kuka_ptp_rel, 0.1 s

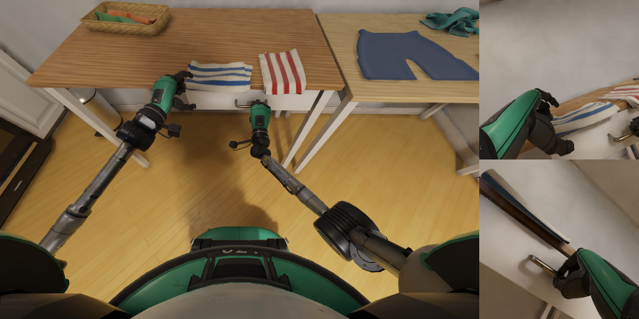R joints 29 5 -39 61 -115 -42 132, 662 -61 728, 90 0 -43, 43 0 90, 0, tips 15 44 123, 17 52 124, 7 43 69, -10 40 61, -21 39 55. L joints 9 37 -17 117 -6 -14 56, 576 153 875, 69 -42 -59, -65 0 -76, 50, tips 15 -2 125, 15 -91 126, 7 -44 75, -10 -40 66, -22 -39 59. Torso joints 197. Base. Head 0 52. Camera 151 0 1223, 46 0 -89, 0 -100 0

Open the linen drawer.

R: PTP_REL {A1 -0.87, A2 0.31, A3 0.05, A4 1.19, A5 0.17, A6 -0.01, A7 -0.56}
R: GRIP(0.5)
R: SET_ring({ring_x 0.1, ring_y 0.4, ring_z -1.3})
L: PTP_REL {A1 0.05, A2 0.00, A3 -0.03, A4 -0.06, A5 0.02, A6 0.01, A7 0.00}
L: GRIP(49.2)
